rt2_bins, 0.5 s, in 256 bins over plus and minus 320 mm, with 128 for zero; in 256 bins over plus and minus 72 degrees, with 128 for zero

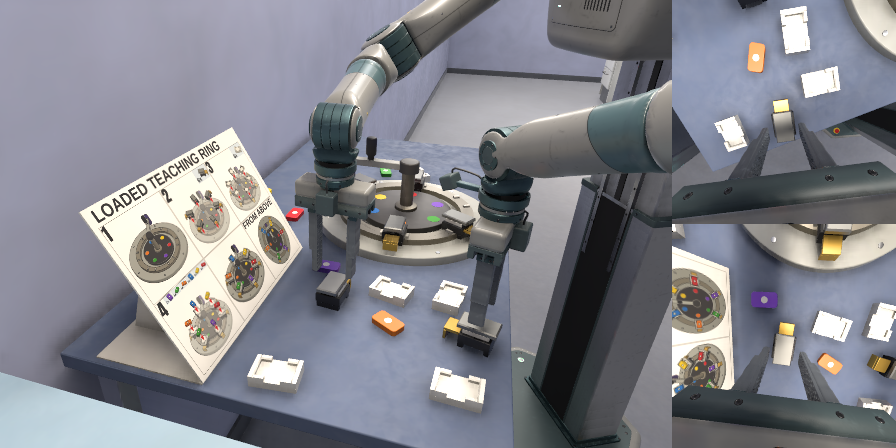R 600 127 78, 0 0 -100, -84 54 0, 54. L 384 282 78, 0 0 -100, -66 -75 0, 54. Base. Camera 730 850 546, -16 -87 -46, -98 17 1

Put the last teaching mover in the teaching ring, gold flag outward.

0 128 128 124 128 128 128 148 128 128 124 128 128 128 148 128 128 128
